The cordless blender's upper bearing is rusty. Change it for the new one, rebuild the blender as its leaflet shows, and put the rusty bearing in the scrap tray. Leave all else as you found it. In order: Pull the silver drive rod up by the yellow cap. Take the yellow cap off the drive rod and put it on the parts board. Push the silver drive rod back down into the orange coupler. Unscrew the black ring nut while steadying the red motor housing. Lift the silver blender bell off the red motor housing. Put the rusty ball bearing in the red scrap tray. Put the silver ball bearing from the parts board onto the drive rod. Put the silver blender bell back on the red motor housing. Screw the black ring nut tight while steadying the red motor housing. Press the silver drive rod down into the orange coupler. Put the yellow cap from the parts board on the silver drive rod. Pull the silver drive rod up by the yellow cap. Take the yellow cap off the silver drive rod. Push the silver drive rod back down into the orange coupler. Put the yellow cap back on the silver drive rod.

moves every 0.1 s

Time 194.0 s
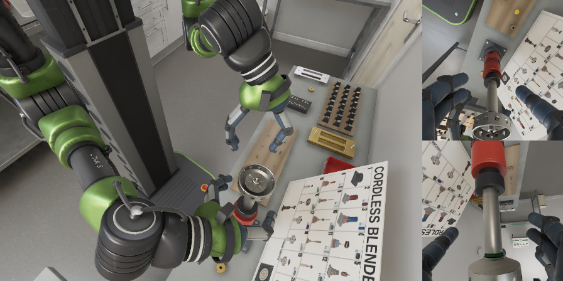C552 R517604290556553564424502564092t500445645i512554647m488553646e417575331 L521591316499596471599497485062t500539646i512460647m488460647e490575410

R495541503514516486500 L484523491486479503500t500499500i500501500m500501500
R495541504513517486500 L489525487485480501500t500495499i500504499m500504499
R496541504513517487500 L492527483484480499500t500502500i500501500m500501500
R497538504511518488500 L494529480483481498500m500501500
R499534504508518490500 L495529479482481498500
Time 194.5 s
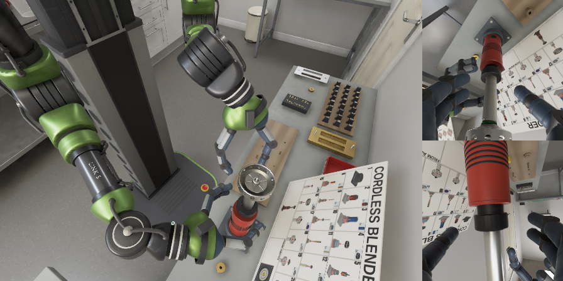C552 R516619291577529557440501580092t500445645i512554647m488554646e412574337 L517601309510588453599497514059t500538645i512462647m488462647e489575416

R500529504506517492500 L495529479483482498500
R501524505504516494500 L495527480484481498500
R501522505503516495500 L496523482487481498500
R502520506502516495500 L498518486491481498500
R502520505502515495500 L499513489495482499500
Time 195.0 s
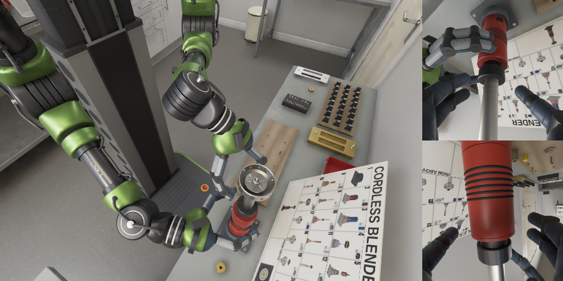C552 R517629292590519539460501591092t500445645i512554647m488554646e408573340 L517611301526577442592498539059t500539646i512462647m488462647e489575414

R502519506502515495500 L500509491498482499500
R502517505502513496500 L500508493499482500500
R502515505502512497500 L500508494500482500500
R501510503 L500508494500482500500
L500508494500482500500
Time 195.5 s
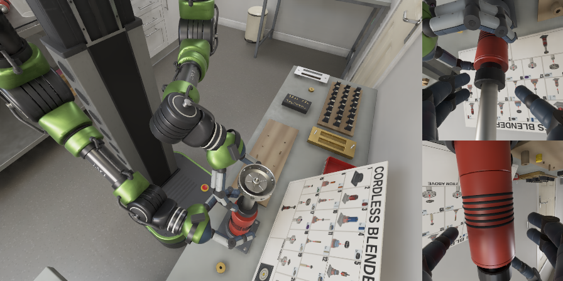C552 R518635294596514525474500597092t500445645i512554647m488554646e406573338 L517615298540576449579499561059t500539646i512462647m488462647e488574403

R499502500500502500500 L500507493500482500500
L501507493500483500500
L501507493501483500500
R500499501 L501507494501483500500
L500506495500484500500
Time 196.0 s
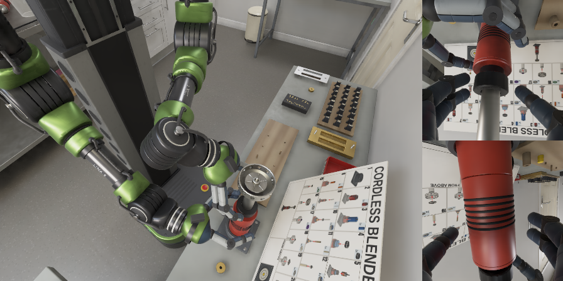C552 R518635293596514524476500597092t500445645i512554647m488554646e406573338 L518618295551576461562498578059t500539646i512462647m488462647e487572391

L500505496500487501500
L500503498500492501500
hold
L500500501500498500500
hold
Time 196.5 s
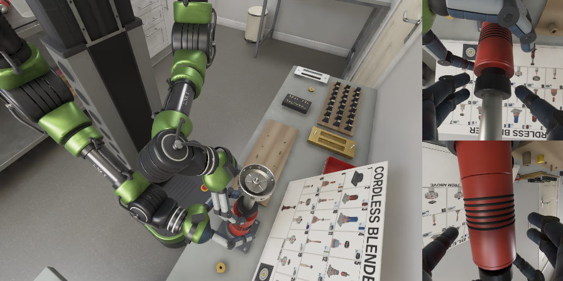C552 R518635293596514524476500597092t500445645i512554647m488554646e406573338 L519619294554577466555499584059t500539646i512462647m488462647e487570385

hold
hold
Rt500506500i500492500m500494500
Ri500490500
Rt500506500i500495500
R500499501t500506500i500496500m500495500
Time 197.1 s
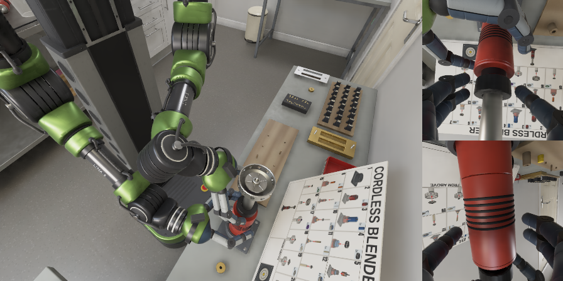C552 R518635293596514524476500597079t500451645i512547647m488548646e406573338 L519619294555577466554499584059t500539646i512462647m488462647e487570385

Rt500507500i500496500m500495500
Rt500503500i500498500m500497500
Rt500506500i500495500m500495500
R499499501t500499500i500501500m500499500
Ri500501500
Rm500502500
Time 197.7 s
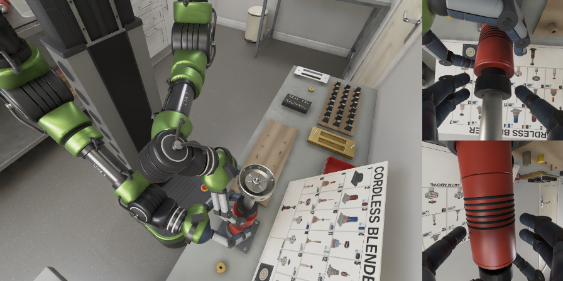C552 R518635293596514524476500597072t500455645i512544647m488543646e406573338 L519619294555577466554499584059t500539646i512462647m488462647e487570385

R500499501
Rm500501500
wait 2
Rt500505500i500495500m500495500
hold
Rt500505500i500495500m500495500
Rt500505500i500495500m500495500
Rt500505500i500495500m500495500
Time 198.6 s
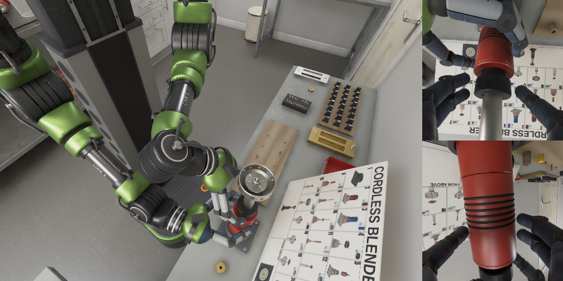C552 R518635293596514524476500597062t500460645i512539647m488539646e406573338 L519619294555577466554499584059t500539646i512462647m488462647e487570385

Rt500505500i500495500m500495500
Rt500500501i500495500m500495500
Rt500499500i500499500m500500501
Rt500507499i500496499m500496500
Rt500514497i500492498m500492498
Rt500519496i500487498m500487498
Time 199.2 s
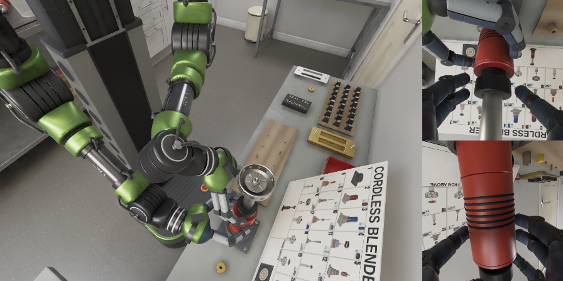C552 R518635293596514524476500597055t500463645i512535646m488535647e406573338 L519619294555577466554499584059t500539646i512462647m488462647e487570385

hold
Ri500486498m500486498
hold
hold
L501499502
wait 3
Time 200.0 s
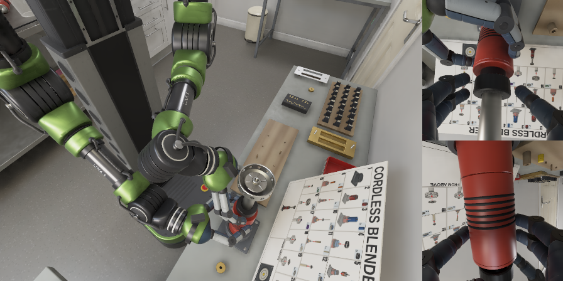C552 R518635293596514524475500597053t500464645i512535646m488535647e406573338 L519619294555577466554499584059t500539646i512462647m488462647e487570385

hold
Lt500495500i500505500m500505500
hold
Lt500495500i500505500m500505500
Lt500495500i500505500m500505500
Lt500495500i500505500m500505500
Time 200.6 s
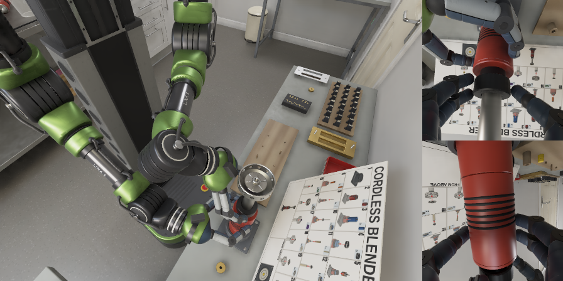C552 R518635293596514524475500597053t500464645i512535646m488535647e406573338 L519619294555577466554499584047t500532646i512468647m488468647e487570385

Lt500495500i500505500m500505500
Lt500495500i500506500m500505500
Lt500497499i500503499m500502499
Lt500491497i500507498m500507498
Lt500485495i500512497m500511497
Lt500483495i500513497m500513497
Li500514497
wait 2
R500499501500498500500 L500499502500505500500
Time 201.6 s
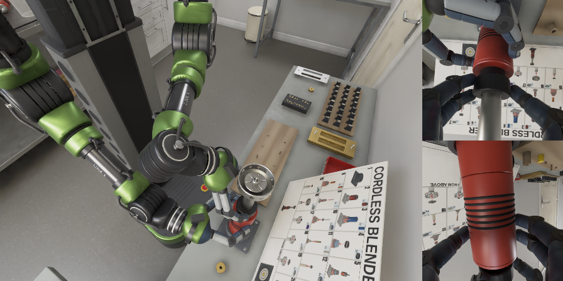C552 R518635293596514524475500597053t500464645i512535646m488535647e406573338 L519619294554577466554499584041t500529645i512471647m488471646e487570385

R500499500500494500500 L500499502500511500500
R500499499499489500500 L501499503500521500500
R501499499499485500500 L502499504500529500500
R501499499500482500500 L503499504500535500500
R501499499500481500500 L503500504500537500500
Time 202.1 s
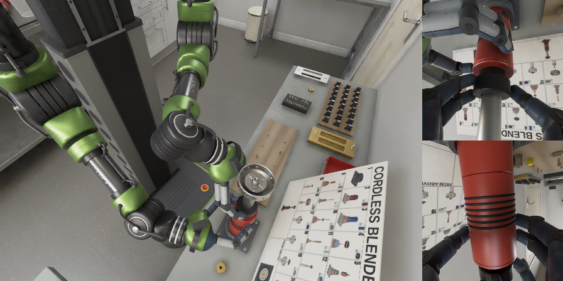C552 R519635293591514540460501592053t500465645i512535647m488535647e411574336 L519619294540577450579499561041t500529645i512471647m488471646e488573396

R501499499500480500500 L503500503499538499500
R501500499500480500500 L502500503499538499500
R501500499500480500500 L502499503499538499500
R501500499500480500500 L503500502499538499500
R501500499500480500500 L503500502499539500500
